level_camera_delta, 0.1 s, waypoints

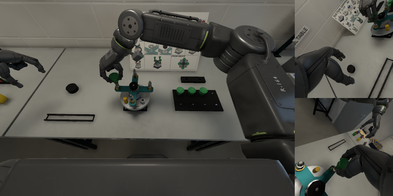R -129 317 294, 0 100 0, -97 0 -26, 25, tips 13 19 105, 20 55 105, 5 58 106, -9 36 47, -18 35 43. L -397 271 259, 0 100 0, -42 0 -91, 64, tips 12 -1 105, 20 -78 105, 5 -78 105, -9 -34 56, -18 -33 50. Base. Head 0 57. Camera 493, 0 84 54, 100 0 0

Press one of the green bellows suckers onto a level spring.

R501499500500500500486t501517496i499493498m500490497r500500500l501499501 L501499500500499500501t500500500i500500500m501499500r500500500l500500500 B500500499 E498499
